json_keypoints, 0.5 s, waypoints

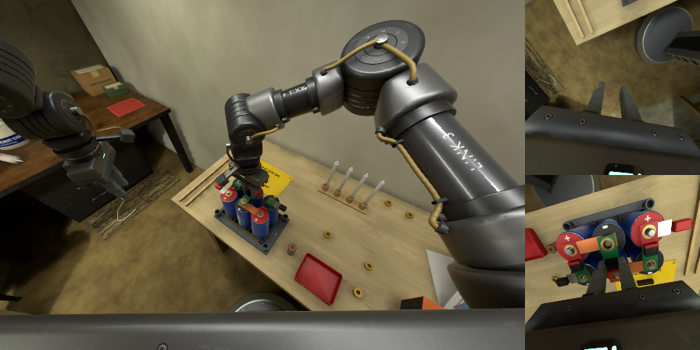R 465 38 192, 0 1 -100, 59 81 1, 22. L 405 369 303, 0 0 -100, -94 -35 0, 27. Base. Camera 128 -1 676, 65 -1 -76, -1 -100 0
{"right": {"points": [464.7, 37.1, 311.7, 453.0, 21.0, 191.6, 477.5, 54.5, 191.9]}, "left": {"points": [405.5, 369.0, 423.2, 383.0, 361.2, 303.2, 427.1, 377.6, 303.1]}, "base": [0.0, 0.0, 0.000]}

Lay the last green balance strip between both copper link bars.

{"right": {"points": [464.3, 37.7, 298.5, 459.0, 30.0, 178.5, 471.1, 46.5, 178.6]}, "left": {"points": [405.5, 369.3, 423.1, 382.9, 361.5, 303.1, 427.1, 377.9, 303.0]}}
